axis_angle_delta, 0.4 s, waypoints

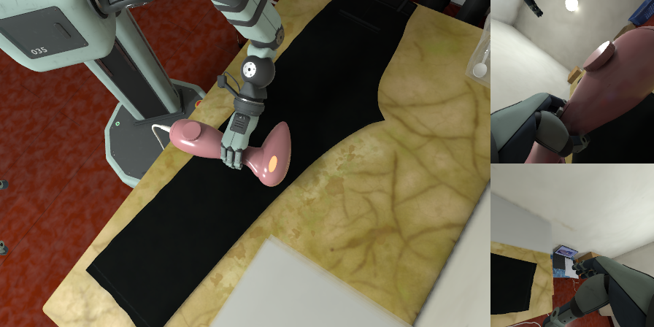R 562 22 381, 0 0 -100, 100 0 0, 81, tips 13 -10 103, 18 89 104, 3 90 105, -11 90 102. L 430 346 88, 28 -18 -94, -79 52 -33, 25, tips 12 -15 103, 19 -53 105, 4 -52 105, -11 -54 102. Camera 741 420 856, -35 -6 -93, 18 98 -13

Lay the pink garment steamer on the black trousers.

right position: 0.0 0.0 0.0; rotation: 0.68 -0.72 -0.11 0.1
left position: -9.0 11.8 0.2; rotation: 0.01 0.01 1.00 24.8; gripper: 1.0; thumb: 0.2 -3.1 -1.0; index: -0.2 1.9 -0.8; middle: 0.0 1.0 -0.5; ring: 0.1 0.8 -0.3
